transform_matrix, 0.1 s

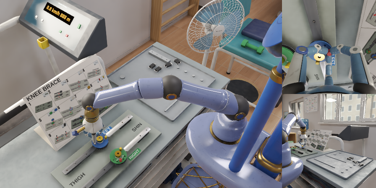R 516 437 60, 5 3 -100, 80 -60 2, 6, tips 0 -11 132, 10 5 131, -10 5 132. Base. Camera -133 875 1138, 44 -53 -72, -76 -65 1
matrix: 0.602 0.797 0.054 0.516 0.797 -0.604 0.031 0.437 0.057 0.024 -0.998 0.060; gripper: 0.006; thumb: 0.000 -0.011 0.132; index: 0.010 0.005 0.131; middle: -0.010 0.005 0.132
base: 0.000 0.000 0.000

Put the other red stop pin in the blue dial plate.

matrix: 0.602 0.797 0.054 0.516 0.797 -0.604 0.032 0.437 0.058 0.024 -0.998 0.057; gripper: 0.000; thumb: 0.000 -0.008 0.129; index: 0.005 0.002 0.128; middle: -0.005 0.002 0.128
